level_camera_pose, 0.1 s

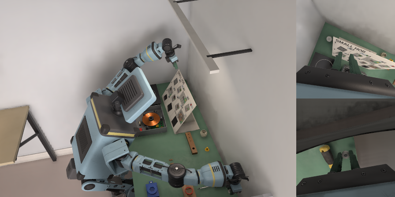R 369 1394 668, 1 100 -1, 17 -1 -99, 22. L 119 1102 1502, 28 96 9, 36 -1 -93, 22. Base. Camera 1454, -5 68 73, 100 8 0
R592849417501600499517499401022 L530775626528596509536499407022 B500500500

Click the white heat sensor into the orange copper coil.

R592847417500600499516499401000
